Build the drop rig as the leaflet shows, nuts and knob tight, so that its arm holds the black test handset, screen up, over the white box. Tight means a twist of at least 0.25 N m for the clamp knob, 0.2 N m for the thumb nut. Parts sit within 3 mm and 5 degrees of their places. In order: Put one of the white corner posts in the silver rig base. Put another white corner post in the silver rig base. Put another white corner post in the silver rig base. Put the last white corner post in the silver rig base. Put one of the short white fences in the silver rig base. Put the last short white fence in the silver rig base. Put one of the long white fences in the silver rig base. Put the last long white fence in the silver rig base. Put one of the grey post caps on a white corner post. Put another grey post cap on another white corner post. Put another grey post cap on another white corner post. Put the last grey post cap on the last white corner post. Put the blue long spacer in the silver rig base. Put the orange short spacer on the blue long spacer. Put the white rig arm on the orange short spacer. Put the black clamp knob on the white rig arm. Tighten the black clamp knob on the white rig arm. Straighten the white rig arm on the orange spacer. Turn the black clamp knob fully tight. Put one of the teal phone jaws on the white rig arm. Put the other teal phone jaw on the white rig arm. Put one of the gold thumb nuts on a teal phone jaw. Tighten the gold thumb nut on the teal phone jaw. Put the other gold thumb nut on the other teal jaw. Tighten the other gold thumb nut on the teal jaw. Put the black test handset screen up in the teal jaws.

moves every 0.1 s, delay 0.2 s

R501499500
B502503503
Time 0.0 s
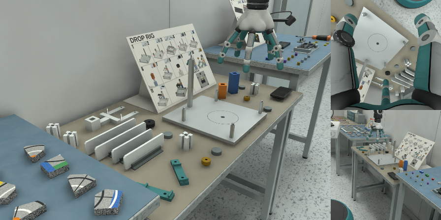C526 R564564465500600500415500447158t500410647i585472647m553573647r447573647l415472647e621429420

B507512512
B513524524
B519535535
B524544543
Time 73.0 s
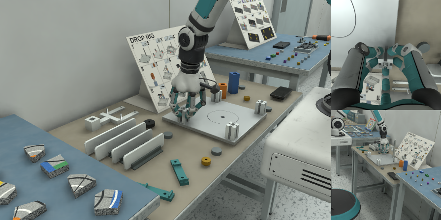C526 R516609468494599510400494503038t500476646i521492646m515521646r482525646l475492646e561466415

Rm503503501l497498501
Rr501500500
Rr501499500l501500500
Rr502498500
Rr502497501
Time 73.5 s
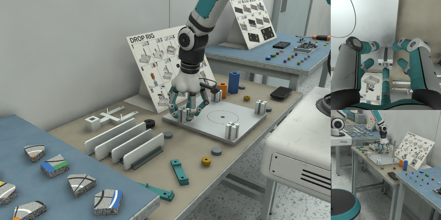C526 R516609468494599510400494503058t500464646i534489647m521529647r477532646l466489647e561466415

Rr501498500
R501499499
R501495499
R501489500
R502480501
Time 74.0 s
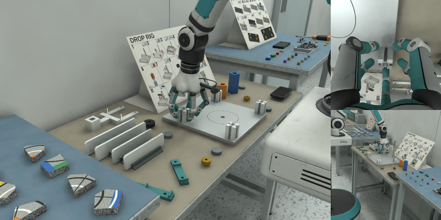C526 R516609468494599510400494503056t500464646i534489647m521529647r479529646l466489646e561466415

R501473501
R499471497500501500500
R495473491500503499500
R488480480499507499500
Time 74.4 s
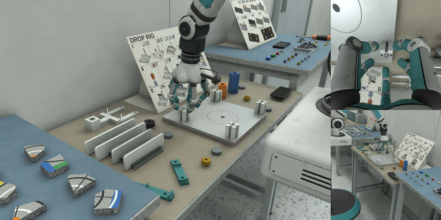C526 R516600468494599510400494504056t500464646i534489647m521529647r479529646l466489646e565463411

R481487470497511500500
R477492463497514500500
R475494460497515500500
R474496458496516500500
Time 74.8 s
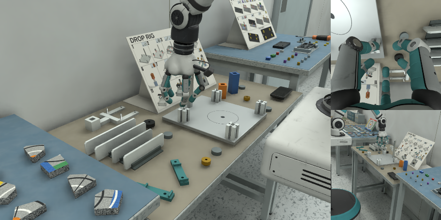C526 R510592458496600509401495516056t500464646i534489647m521529647r479529646l466489646e567459404

R473496458496516500500
R473496458497516500500
R473497458497516500500
R475497460496515500500
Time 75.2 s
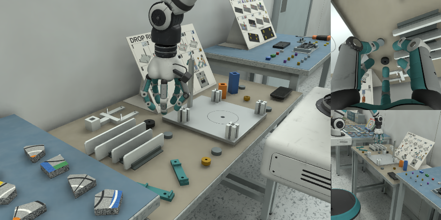C526 R498590440499600505408497539056t500464646i534489647m521529647r479529646l466489646e563459398

R478498463496514500500
R484498473497511500500
R490498483498507500500
R496498493
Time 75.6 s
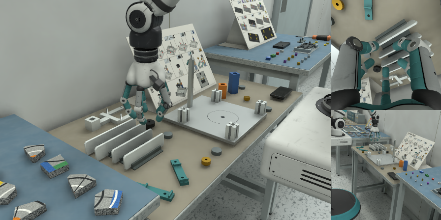C526 R487590423500600501419500559056t500464646i534489647m521529647r479529646l466489646e559460393

R500498498
hold
hold
Rt500499501i501500500l499500500
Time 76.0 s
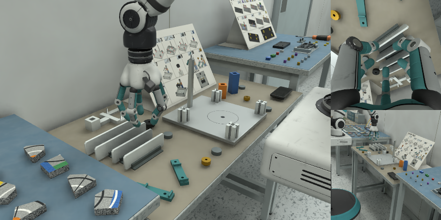C526 R485589420501600500422500562056t500464646i534489647m521529647r479529646l466489646e557460392

Rt500492503i511496503m504506502r496506503l489497503
Rt500478505i537488503m515520505r486520505l463488504
Rt500462503i559481494m522531503r478531503l441481495
Rt500458499i564479482m527537498r473537498l436479482
Rt500468496i546485479m519527495r480527495l454485479
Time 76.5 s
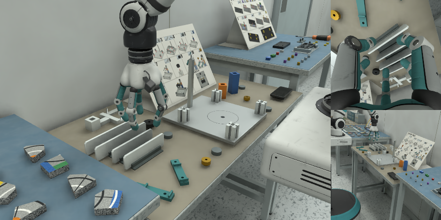C526 R485589420500600500421500562098t500443651i566479651m534546652r467546651l434479651e558460392

hold
Rt500492497i510497492l490497492
hold
R501500500t500504500m500500499r501499500
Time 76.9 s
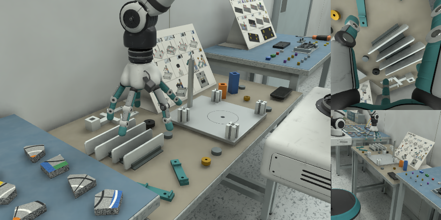C526 R485589420500600500421500562158t500411647i611464631m552572647r448572647l389464631e558460392

Rt500511500m497496500r503496500
R502501500t500513500m495494500r505493500
R503503500t500510499m494492500r506492500
R503504500t500507500m494492500r506492500
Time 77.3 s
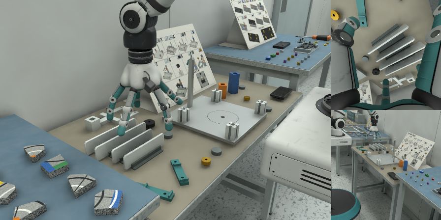C526 R485589420500600500421500562154t500418647i613463629m551570647r449570647l388464630e557460392

R502503500t500505500m494491500r506491500
R502503500t500504500m494491500r506491500
R502503500t500504500m494491500r507491500
R502503500t500505500m494491500r507491500
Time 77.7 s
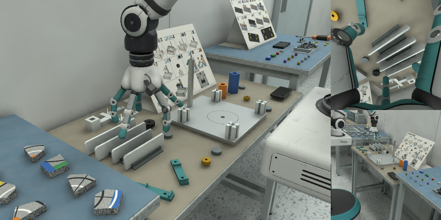C526 R486592420501600500421500562128t500428647i613463629m542558647r458558647l388464630e557460393

R502503500t500507500m493491500r507491500
R501504500t500508500m493491500r507491500
R501504500t500508500m493491500r507491500
R501503500t500508500m493491500r507490500
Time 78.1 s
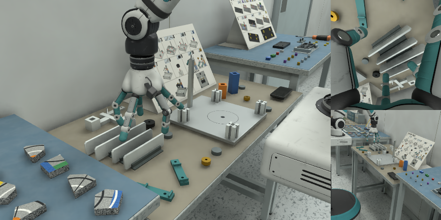C526 R486594419501600500421500562105t500435647i613463629m534547647r466547647l388464630e556461393

R501503500t500508500m493490500r507490500
R501504500t500508500m493490500r507490500
R502504500t500509500m493490500r507490500
R502504500t500510500m493490500r507490500
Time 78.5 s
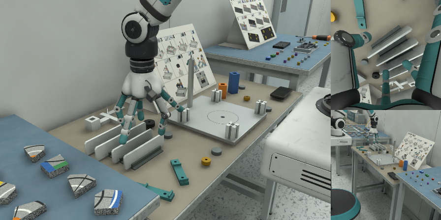C526 R486595419501600500421500562083t500444647i613463629m527538647r473537647l388464630e555462393

R501504500t500510500m493490500r507490500
R500504500t500511500m493490500r507490500
R500503501t500511500m493490500r507490500
R501503501t500511499m496495499r504495499
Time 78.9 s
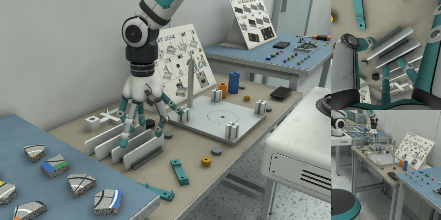C526 R486597419500600500421500562057t500456647i613463629m519527647r481526647l388464630e553462394

R502504501t500511499m496495499r504495499
R502504500t500511500
R501503500t500511500
R501502500t500503499i499500501m497496499r503496499l500500499
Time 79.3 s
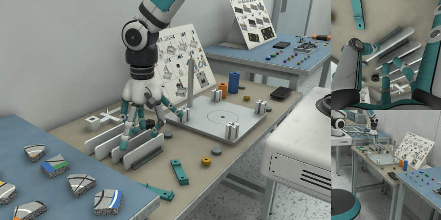C526 R486599420501600500421500562035t500470646i613463629m514519647r487519647l388464630e552463394

Rt500501500i499500500m500499500r500499500l499499499
Rt500502500
Rt500505499m499498499r501498499l498499498
Rt500510495i499500501m495493496r505494496l502501501
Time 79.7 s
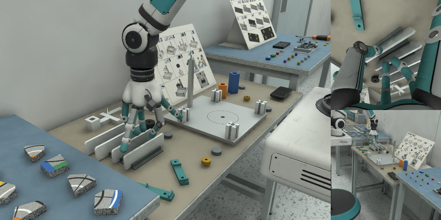C526 R486600420501600500421500562027t500476646i611464630m512516646r489516646l390464631e551464395

Rt500498501i504499496m502503501r498503501l499500499
R501502500i504499496
R501506500t500494503
R501510500i502499498m502503501r498503501
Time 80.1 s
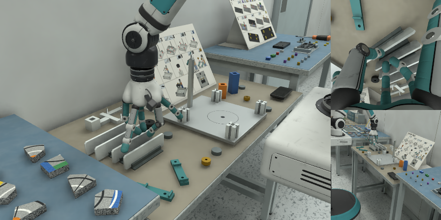C526 R486600420500600500421500562021t500480645i609465633m511514645r490514645l389464631e551464395

R501513500
R501516500
R500516500i504499496
R500513500
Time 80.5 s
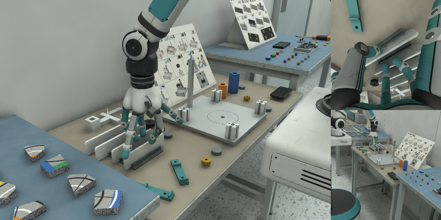C526 R486606420501600500421500562031t500477647i609465633m514519647r486519647l387463629e549465396

R501508501
R501504501i502499498
hold
R501499500
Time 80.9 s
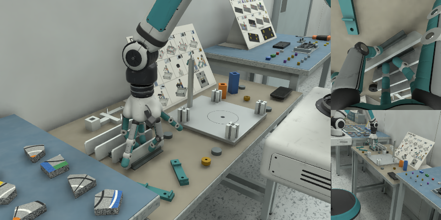C526 R486611420501600500421500562031t500477647i609465633m514519647r486519647l387463629e545468397

Ri504499496
Rt500502500m498498500r501498500
Rt500505500m497496500r503495500
Rt500505500m497495500
Rt500505500m497495500r504495500
Rt500505500m496495500r504495500
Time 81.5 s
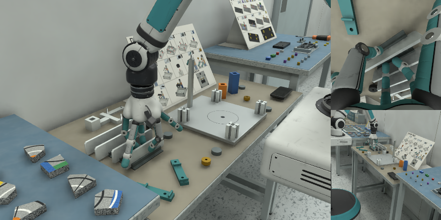C526 R486611420500600500421500562027t500478647i609465633m513518647r487517647l387463629e545469397

Rt500505500m496495500r504495500
Rt500505500m496495499r504495499
Rt500505500m496495499r504495499
Rt500505500m496495500r504495500
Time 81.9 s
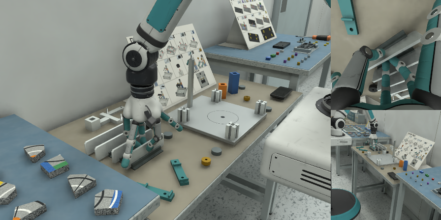C526 R486611420500600500421500562014t500485647i609465633m509512647r491512647l387463629e545469397

Rt500505500m496496500r504495501
Rt500502499m496495501r502498499
Rt500510494i503499497m494492494r506492493l502501502
Rt500518487i500499500m489486487r511486487l506502505
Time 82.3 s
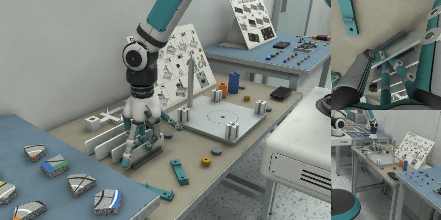C526 R486611420500600500421500562005t500489648i609465633m507508649r493508649l387463629e545468397

Rt500524482i497501503m486482481r514482483
Rt500522484i495502504m487483484l506502505
Rt500522485i494502505m486482485r513481485l506502505
Ri495502504l506502505
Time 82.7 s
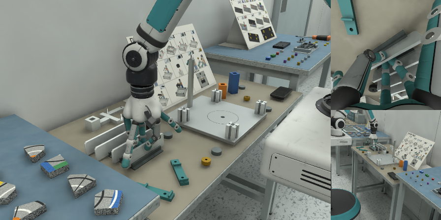C526 R486611420500600500421500562002t500491646i608465634m506507647r494507647l392465633e545469397

R501498500i495502504l506502504
R501496500i497501502l506502504
R501492500l507502504
R501484500r514481484l507502504
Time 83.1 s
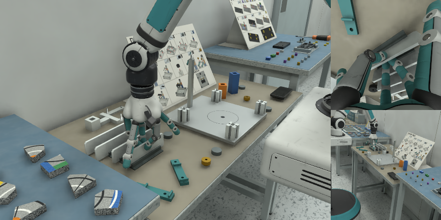C526 R486611420500600500421500562002t500492646i602467639m506508647r494508647l398467638e545469397

R501477500l507502504
R501470500l506502503
R501466500
R506467503500498500500
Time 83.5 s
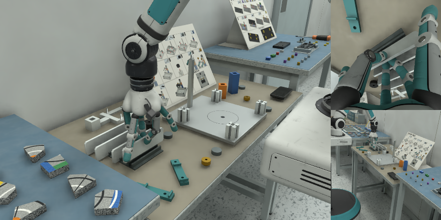C526 R485605420500600500421500562002t500492646i597469642m506508647r495508647l406469643e548466396

R514473507500495500500
R526482514500490500500
R537490520500486500500
R544495525500484500500
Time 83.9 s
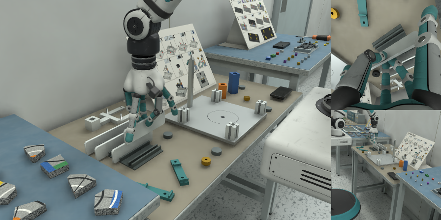C526 R489591422500600500418500557002t500492646i597469642m506508647r495508647l410471644e560459393

R546496526500483500500
R545497527500483499500m487483486r514480484l501500501
R543497528500483499500
R544498527500482500500
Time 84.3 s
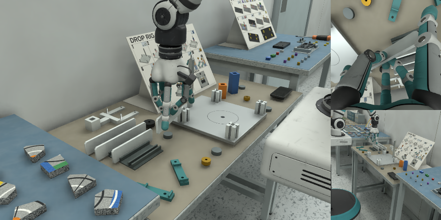C526 R508589432499600500407499536002t500492646i597469642m506508647r495508647l410471645e571455394

R546499525501482500500
R543499526501482499500
R539499527501482499500
R533499529501482499500
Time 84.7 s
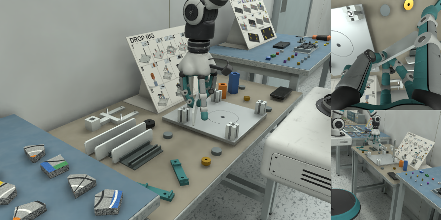C526 R524589443499600500401499513002t500492646i597469642m506508647r495507647l410471645e577454394

R529498531501482499500
R526499533500482499500
R525500534500482500500
R524500534501482500500
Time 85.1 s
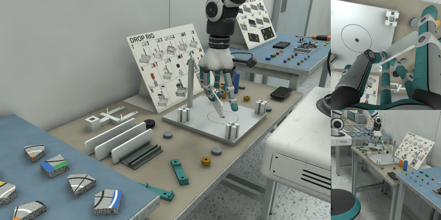C526 R539588455500600500401500486002t500492646i597469642m506508647r495507647l411471645e581454397

R525500533501482499500
R523500532501482499500
R521500533501482500500
R522500533500482500500
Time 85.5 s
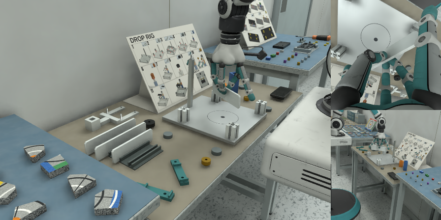C526 R549589470500600500408500460002t500492646i597469642m506508647r495507647l411471645e582455404

R523500532500482500500
R523500531501482500500t501522484m487484487r514480483
R521500529501483499500
R517502525501487499500
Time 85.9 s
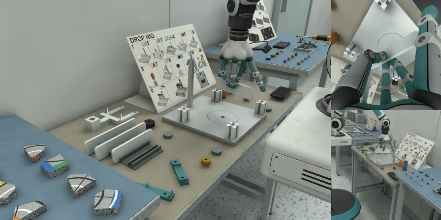C526 R560589486499600499425499434002t500492646i597469642m506508647r495507647l411471645e584459414

R512505520501492500500
R506507513500496500500
R502507507
R501506503
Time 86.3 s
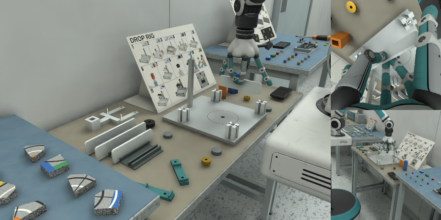C526 R566591496500600500437500422002t500492646i597469642m506508647r495507647l411471645e584463421

R501505502501500500500
R501503501
R501502500
hold
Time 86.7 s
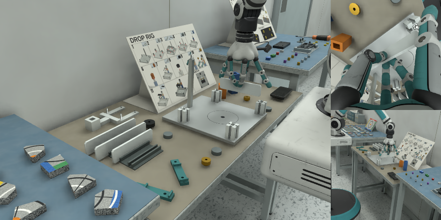C526 R566594498500600500438500422002t500492646i597469642m506508647r495507647l411471645e584464423

Rt501522484m488485488
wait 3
R500499499
hold
R500499498
Rt501522484r514479482
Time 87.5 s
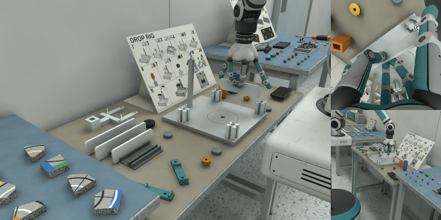C526 R566594498500600500438500422002t500492646i597468642m506508648r495507647l411471645e584464424

R500499499
hold
hold
R501500500500500501500
R501500500499500502500
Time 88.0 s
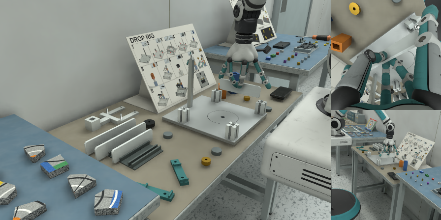C526 R566594498500600500438500422002t500492646i597468642m506508647r495507647l411471645e584464424

R501500501498500503500t501522484m488486489
R501501501498500503500t501522484
R501502501499500503500t501522484
R501502500t501522484
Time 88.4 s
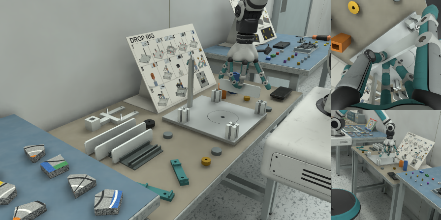C526 R566595499496600498438496422002t500492646i597468642m506508648r495507647l411471645e585465425

R501502500500500501500t501522484
R501502500t501522484
R501501500t501522484
R501501499t501522484
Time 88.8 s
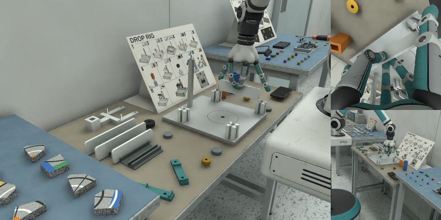C526 R566596499495600497438494422002t500492646i597468642m506508648r495507647l411471645e585466426

R501500499t501523484
Rt501523484
Rt501522483
Rt501522483r515478481
Rt502522483
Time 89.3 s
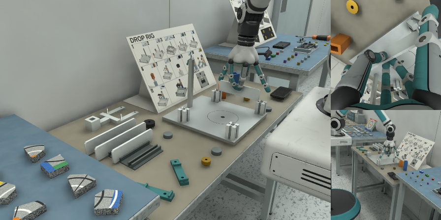C526 R566597499494600497438494422002t500492646i598468642m506508648r495508647l411471645e585466427

Rt502522484
R500500499499500500500t502522484
Rt502522484
R501501499t502522484
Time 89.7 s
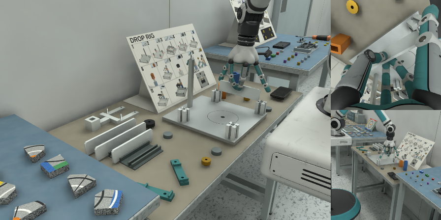C526 R566597499495600497438494422002t500492645i598468642m506508648r495508647l411471645e585466427

R501501499t502522484
R501502499t502522484
R501503499t502522484m489486489
R501503499t502522484
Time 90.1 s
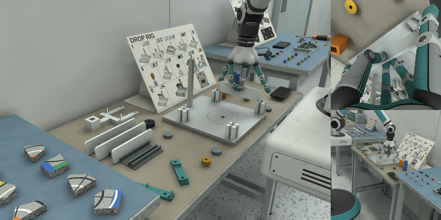C526 R566598499495600496438494422002t500492646i598468642m506508648r495508647l411471645e585466428

R501503499t502522484
R500502499t502522484
R500502499t502522484
R500502499t502522484
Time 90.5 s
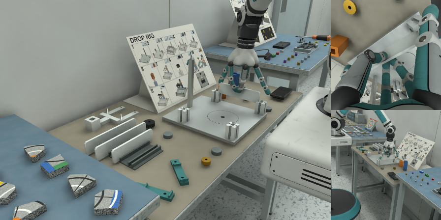C526 R567600499495600496438494422002t500492646i598468642m506508648r495508647l411471645e585467428

Rt502522484
Rt502522484
Rt502522484
Rt502522484r515477480
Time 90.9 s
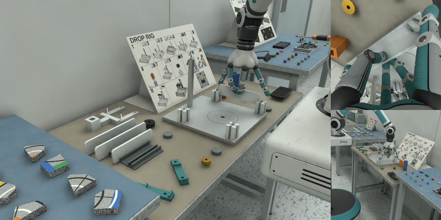C526 R566601499495600496438494422002t500492646i598468641m506508648r495508647l411471645e584468429

Rt502522484
R501501499t502522484
R501504499t502522484
R501506500499500500500t502522484m489487490
R501507500t502522484
R501508500t502522484
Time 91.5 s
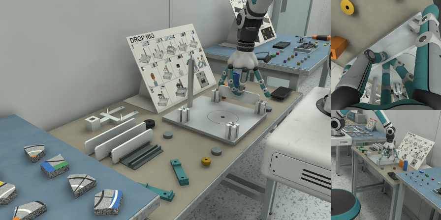C526 R567602499495600496438494422002t500492646i598468641m506508648r495508647l411471645e584468430

R501509499t502522484
R501508499t502522484
R500506499499500501500t502522484
R500504499t502522484
